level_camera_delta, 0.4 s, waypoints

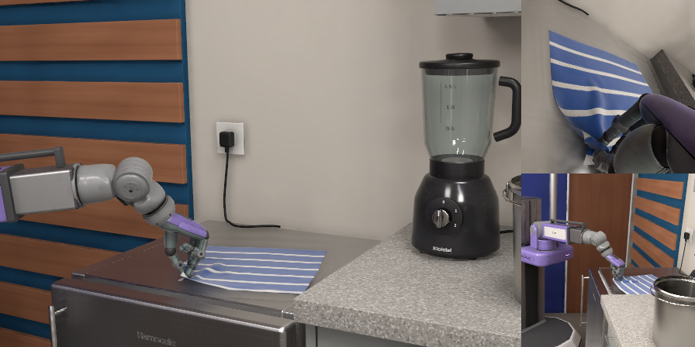R -159 458 1465, 0 100 0, 83 0 55, 0, tips 19 42 121, 23 57 122, 5 46 123, -8 28 64, -17 31 56. Camera 1332, 0 18 98, 100 2 0

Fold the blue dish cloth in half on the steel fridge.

R541443489499510504500t498516493i500497500m500491495r500500499l500500501
